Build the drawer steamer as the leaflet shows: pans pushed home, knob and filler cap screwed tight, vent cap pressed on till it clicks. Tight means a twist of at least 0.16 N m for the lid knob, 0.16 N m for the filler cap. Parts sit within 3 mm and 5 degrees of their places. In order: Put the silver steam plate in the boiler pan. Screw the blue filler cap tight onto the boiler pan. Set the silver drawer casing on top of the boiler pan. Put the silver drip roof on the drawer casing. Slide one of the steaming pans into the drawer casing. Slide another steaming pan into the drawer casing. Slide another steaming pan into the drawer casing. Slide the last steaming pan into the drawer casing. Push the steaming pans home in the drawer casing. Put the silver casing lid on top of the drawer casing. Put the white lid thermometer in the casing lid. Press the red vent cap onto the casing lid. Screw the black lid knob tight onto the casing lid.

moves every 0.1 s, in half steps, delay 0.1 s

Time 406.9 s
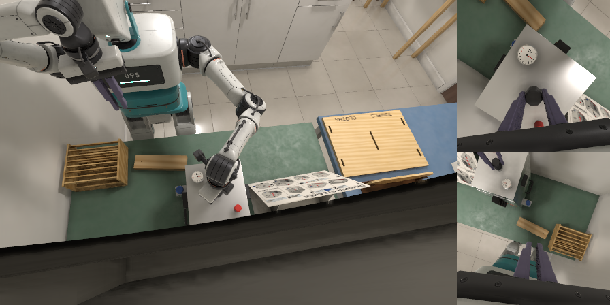C567 R428638343506600493405503467012e352591350 L502691292500600501575500567039e528653356

L500500500500566502500
L500500500498566500500
L500500500498566502500
L500500500500552502500
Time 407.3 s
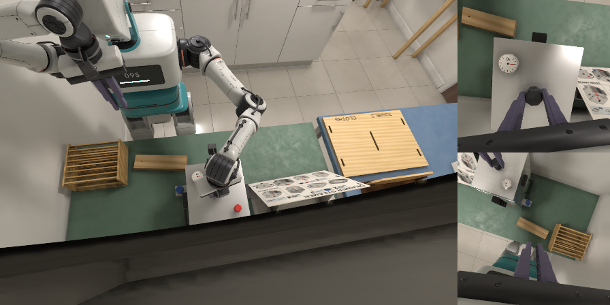C567 R428638343506600493405503467012e352591350 L502691292500600501596500528039e529652356

L498500500500526500500
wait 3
L500500500500500500520
hold
hold
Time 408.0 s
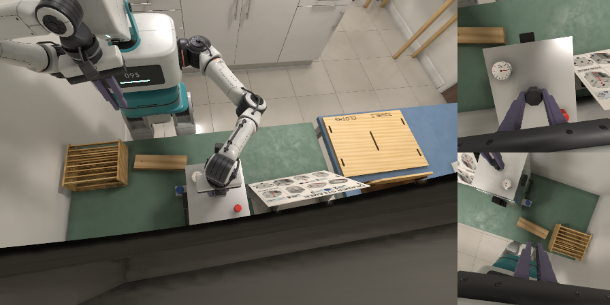C567 R428638343506600493405503467012e352591350 L502691292500600501599500516039e529652356

hold
hold
hold
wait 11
L500500500500488500500
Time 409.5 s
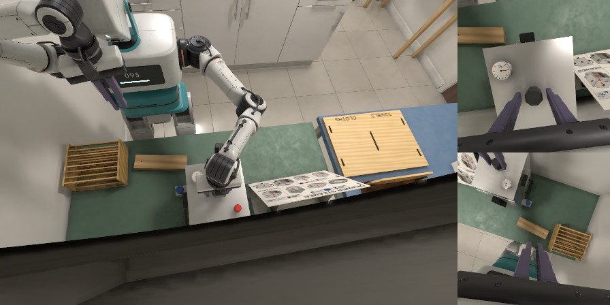C567 R428638343506600493405503467012e352591350 L502691292500600501599500517059e529652356

L500500500500464500500
L500500500500446500500
L500500500500440500500
L500500500500440500500
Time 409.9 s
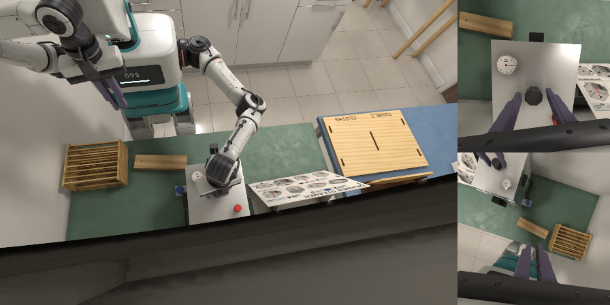C567 R428638343506600493405503467012e352591350 L502691292500600501589500545059e528653356

L500500500500442500500
L500500500500442500500
L500500500502440500500
L500500502502440500500
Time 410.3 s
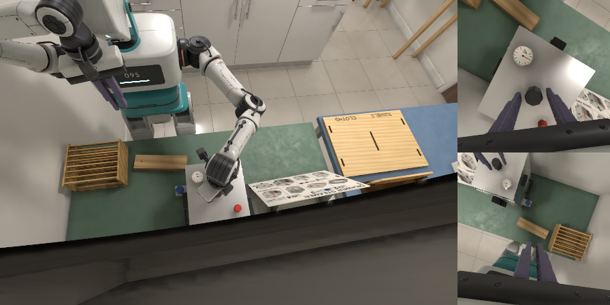C567 R428638343506600493405503467012e352591350 L503691292499600501560500580059e528654355

L500500500500440498500
L500500500500440498500
L498500500500440500500
L500500500500440500500
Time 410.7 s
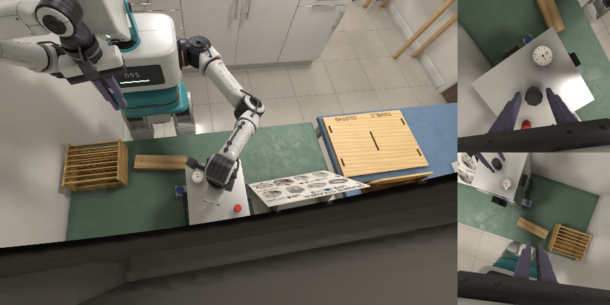C567 R428638343506600493405503467012e352591350 L502691292499600501517499599059e527655355

L500500500500442500500
L500500500500442500500
L500500500502440500500
L502500500502440500500
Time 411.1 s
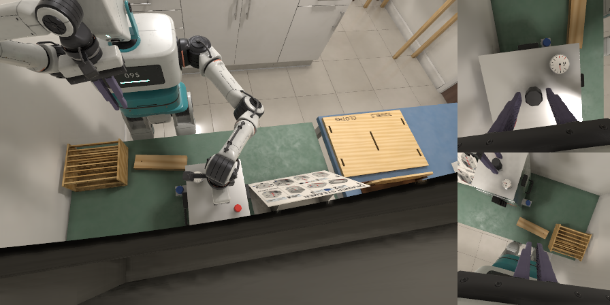C567 R428638343506600493405503467012e352591350 L502691292499600501471499596059e527655355

L500500500500440500500
L500500500500440500500
L500500500500440500500
L500500500500440500500
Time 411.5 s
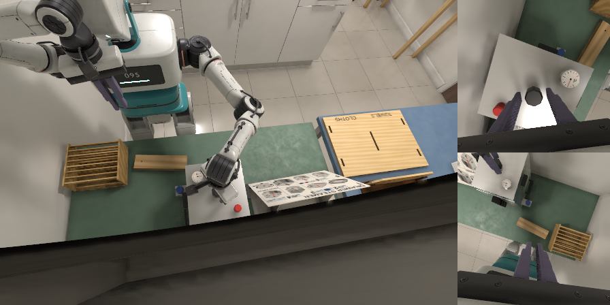C567 R428638343506600493405503467012e352591350 L502691292499600500427499568059e527656355

L500500500500440500500
L500500500502442500500
L500500500502442500500
L500500500500440500500
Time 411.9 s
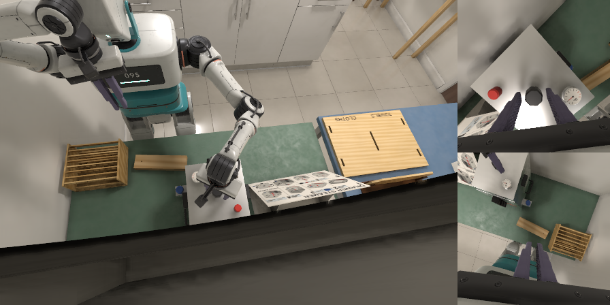C567 R428638343506600493405503467012e352591350 L502691292498600500406498534059e527656355

L500500502500440500500
L500500502500440500500
L500500500500452500500
L500500498500476500500
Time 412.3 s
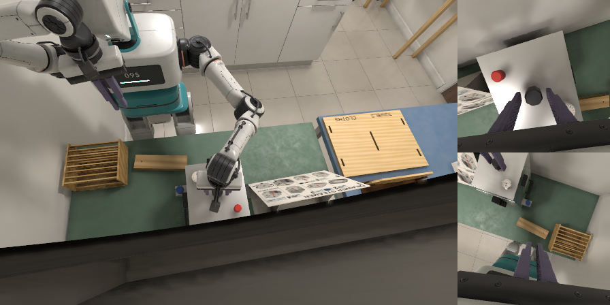C567 R428638343506600493405503467012e352591350 L502691292499600499401499489059e528656355

hold
L500500500
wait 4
L500500500500500500492
hold
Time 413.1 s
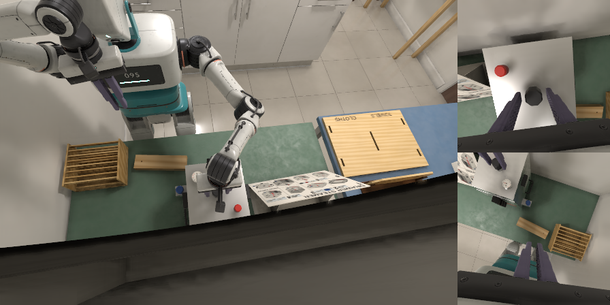C567 R428638343506600493405503467012e352591350 L502691292499600499401499483058e527656355

hold
L500500500500500500492
hold
L500500500500500500492
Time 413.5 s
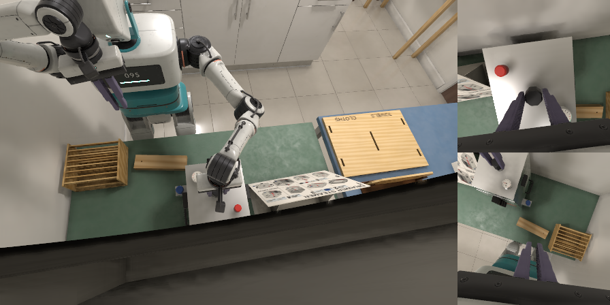C567 R428638343506600493405503467012e352591350 L502691292499600499401499483042e527656355

hold
L500500500500500500492
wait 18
L500500500500516500500
L500500500500546500500
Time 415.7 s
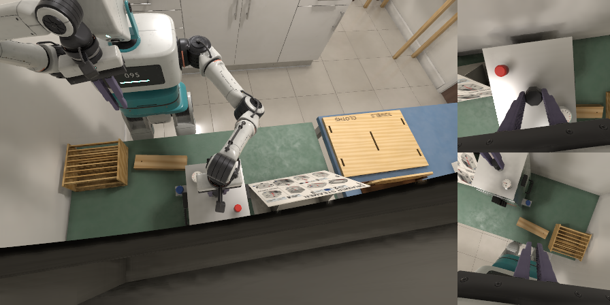C567 R428638343506600493405503467012e352591350 L502691292499600500400499493039e527656355

L500500500500570500500
L500500500500576500500
L500500500500576500500
L500500500500578500500
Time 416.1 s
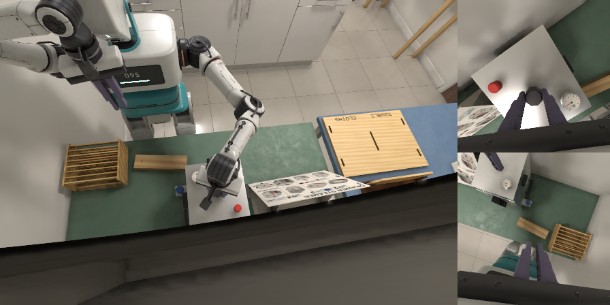C567 R428638343506600493405503467012e352591350 L502691292499600500413499550039e528655355

L500500500500578500500
L500500500500576500500
L500500500500576500500
L500500500500578500500
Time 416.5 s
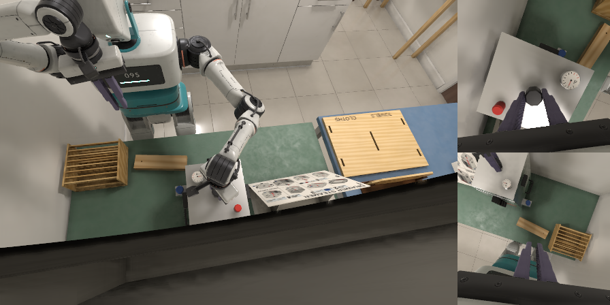C567 R428638343506600493405503467012e352591350 L502691292499600501449499586039e527654355

L500500500500578502500
L500500500500578502500
L500500500498578500500
L500500500498576500500
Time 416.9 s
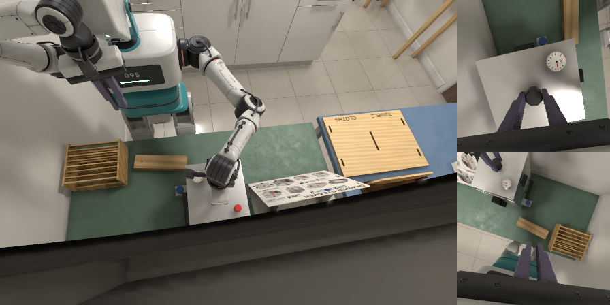C567 R428638343506600493405503467012e352591350 L502691292500600501515499599039e528654355

L500500500500576502500
L500500500500578502500
L500500500498578500500
L500500500498576500500
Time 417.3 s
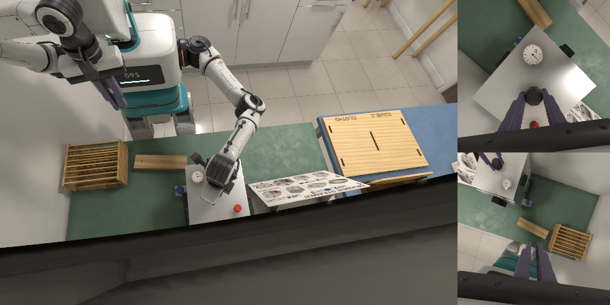C567 R428638343506600493405503467012e352591350 L502691292500600501562499578039e528653356

L500500500500576502500
L500500500500578502500
L500500500500578502500
L500500500500562502500
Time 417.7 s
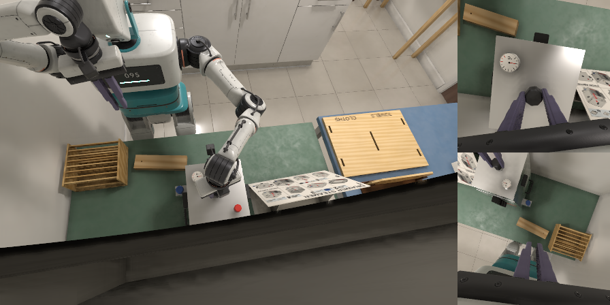C567 R428638343506600493405503467012e352591350 L502691292501600501597499524039e528653356

L500500500500530502500
L500500500500508502500
hold
hold
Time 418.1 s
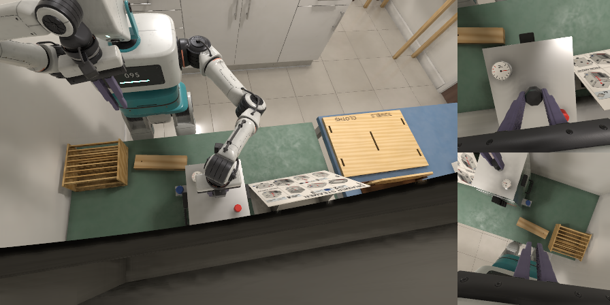C567 R428638343506600493405503467012e352591350 L502691292501600501599499516039e528653356

L500500500500500500520
hold
hold
hold
hold
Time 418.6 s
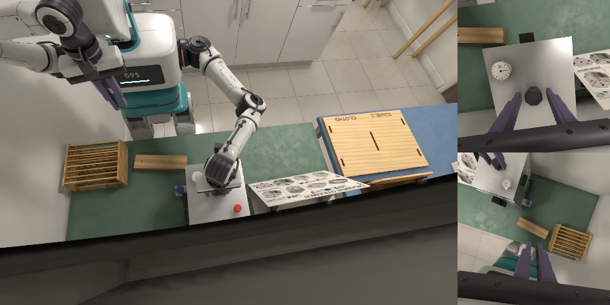C567 R428638343506600493405503467012e352591350 L502691292501600501599499516059e528653356

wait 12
L500500500500488500500
L500500500500464500500
L500500500500446500500
L500500500500440500500
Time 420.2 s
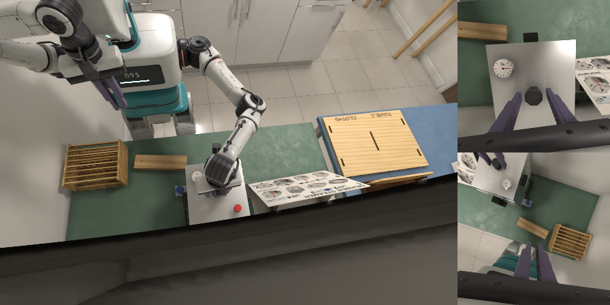C567 R428638343506600493405503467012e352591350 L502691292500600501594499534059e528653356

L500500500500440500500
L500500500500440500500
L500500500502440500500
L500500500502442500500
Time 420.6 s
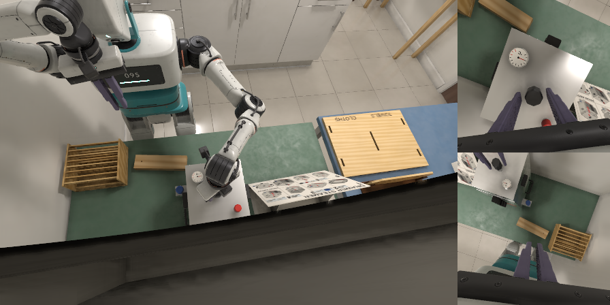C567 R428638343506600493405503467012e352591350 L502691292500600501568499573059e527654355

L500500500500442498500
L500500502500440498500
L500500502500440500500
L500500500500440500500
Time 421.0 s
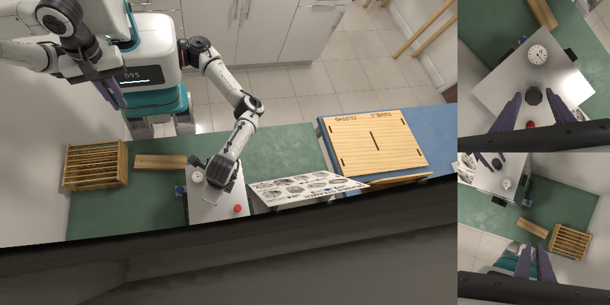C567 R428638343506600493405503467012e352591350 L502691292499600502528499596059e527655355

L500500500500440500500
L500500500500440500500
L500500500500440500500
L500500500502442500500
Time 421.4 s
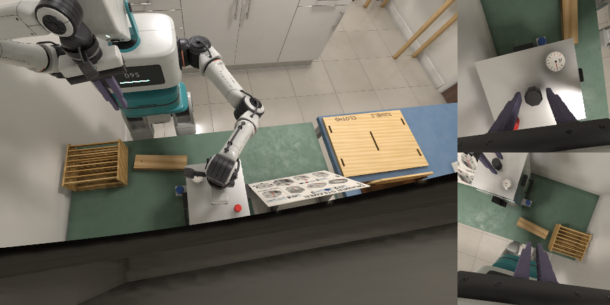C567 R428638343506600493405503467012e352591350 L502691292499600501482499598059e527656355

L500500500502442500500
L500500500500440500500
L500500500500440500500
L500500500500440500500
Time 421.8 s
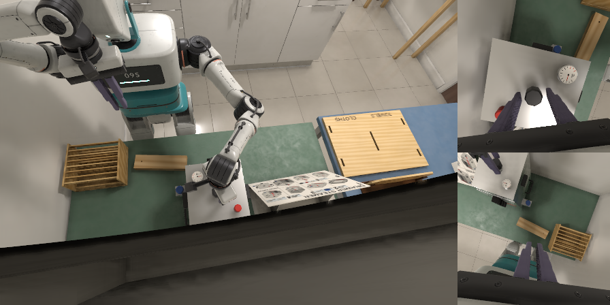C567 R428638343506600493405503467012e352591350 L502691292498600501440498580059e527656355

L500500500500440500500
L500500500500440500500
L500500498502440500500
L500500498502442500500
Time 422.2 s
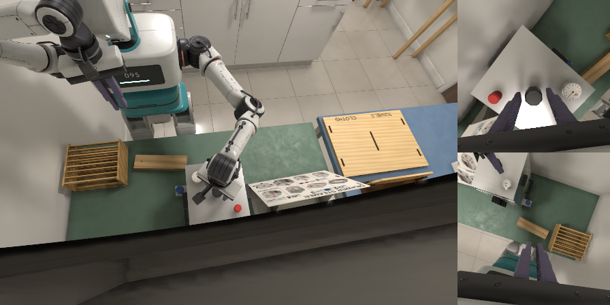C567 R428638343506600493405503467012e352591350 L502691292498600500408498539059e527656355

L498500500500442500500
L498500502500440500500
L502500500500440500500
L502500500500452500500
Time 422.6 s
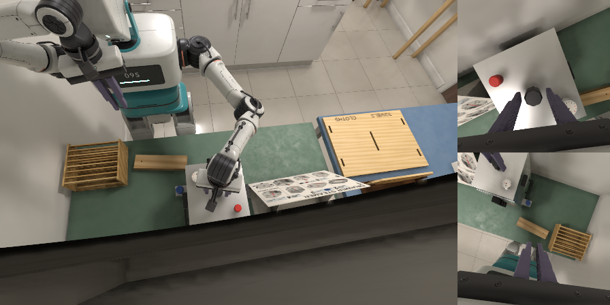C567 R428638343506600493405503467012e352591350 L502691292498600500400498500059e528656355

L500502500500476500500
hold
hold
hold
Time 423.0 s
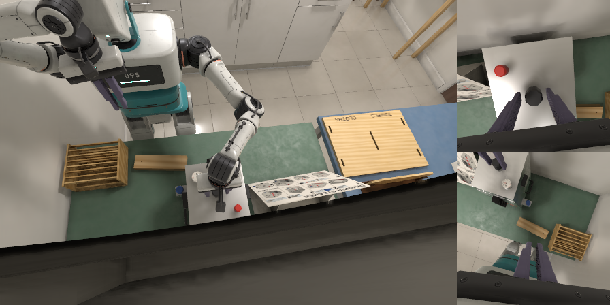C567 R428638343506600493405503467012e352591350 L502691292498600499401498484059e528657355

hold
hold
hold
L500498500500500500492
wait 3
L500502500500500500492
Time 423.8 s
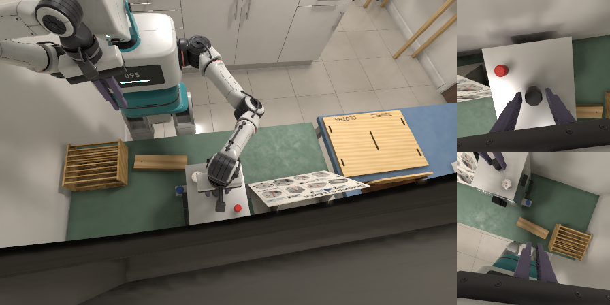C567 R428638343506600493405503467012e352591350 L502691292498600499401498484051e528656355

hold
L500500500500500500492
hold
L500500500500500500492
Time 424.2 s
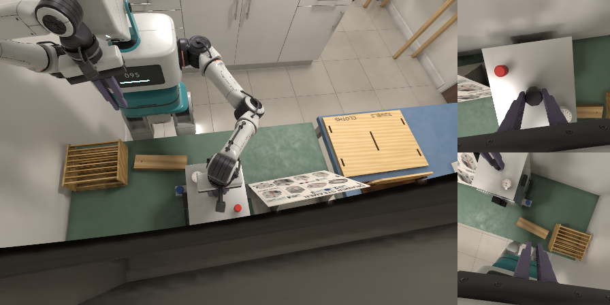C567 R428638343506600493405503467012e352591350 L502691292498600499401498484039e528657355

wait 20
L500500500500516500500
L500500500500546500500
L500500500500568500500
L500500500500576500500
